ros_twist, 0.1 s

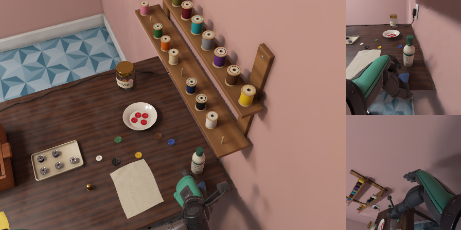R 417 39 291, 26 96 -9, 96 -26 -4, 96, tips 15 -12 123, 21 106 124, 4 106 125, -13 107 122, -28 104 102. L 511 360 30, 55 16 -82, 27 -96 0, 30, tips 16 -16 107, 16 -78 108, 6 -44 74, -10 -40 67, -21 -39 60. Camera 260 16 983, 23 53 -82, 92 -39 1

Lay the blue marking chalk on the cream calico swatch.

right_twist: {linear: {x: -0.001, y: 0.000, z: 0.000}, angular: {x: 0.00, y: 0.00, z: 0.00}}
right_gripper: {position: 0.096}
right_thumb: {thumb_x: 0.000, thumb_y: 0.000, thumb_z: 0.000}
right_index: {index_x: 0.000, index_y: 0.000, index_z: 0.000}
right_middle: {middle_x: 0.000, middle_y: 0.000, middle_z: 0.000}
right_ring: {ring_x: 0.000, ring_y: 0.000, ring_z: 0.000}
right_little: {little_x: 0.000, little_y: 0.000, little_z: 0.000}
left_twist: {linear: {x: 0.017, y: 0.006, z: -0.068}, angular: {x: 0.00, y: 0.00, z: 0.00}}
left_gripper: {position: 0.030}
left_thumb: {thumb_x: 0.000, thumb_y: 0.000, thumb_z: 0.000}
left_index: {index_x: 0.000, index_y: 0.000, index_z: 0.000}
left_middle: {middle_x: 0.000, middle_y: 0.000, middle_z: 0.000}
left_ring: {ring_x: 0.000, ring_y: 0.000, ring_z: 0.000}
left_little: {little_x: 0.000, little_y: 0.000, little_z: 0.000}
